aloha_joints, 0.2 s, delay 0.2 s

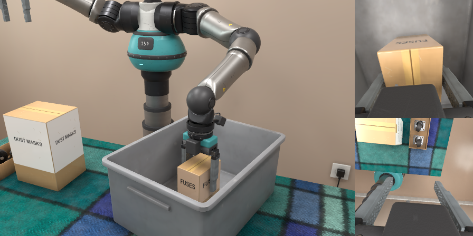R joints 137 54 -109 85 -64 112 -148, 380 -291 1207, 0 0 -100, 0 -100 0, 80. L joints 77 53 -101 70 90 -68 1, 457 349 809, 0 0 -100, -28 -96 0, 76. Torso joints 244. Camera 1144 579 1284, -85 -36 -38, -39 92 -1
[1.351, 0.928, -1.758, 1.217, 1.572, -1.188, 0.022, 0.95, 2.393, 0.936, -1.897, 1.483, -1.121, 1.957, -2.586, 1.00, 0.244]

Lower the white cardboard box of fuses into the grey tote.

[1.366, 0.943, -1.754, 1.240, 1.569, -1.204, 0.030, 1.00, 2.393, 0.936, -1.897, 1.484, -1.121, 1.958, -2.585, 1.00, 0.244]
